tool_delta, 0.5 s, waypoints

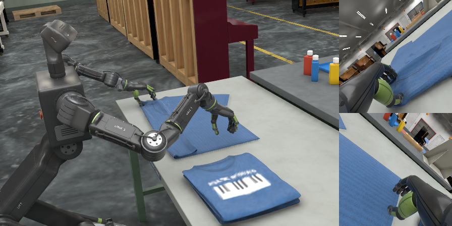R 153 753 1571, 0 100 1, 94 -1 33, 40, tips 15 19 124, 21 74 125, 4 75 125, -12 75 122, -28 77 109. L -189 784 2063, 37 93 9, -90 38 -22, 49, tips 15 -18 124, 21 -82 125, 4 -83 125, -12 -77 121, -28 -79 109. Base. Camera 1611, -4 39 92, 100 9 0

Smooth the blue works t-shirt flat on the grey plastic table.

R500500500500500500499t500499500i500500500m500500500r500501501l500500500 L501515495500501500547t500537497i500485500m500486500r500480500l500482497 B500500500
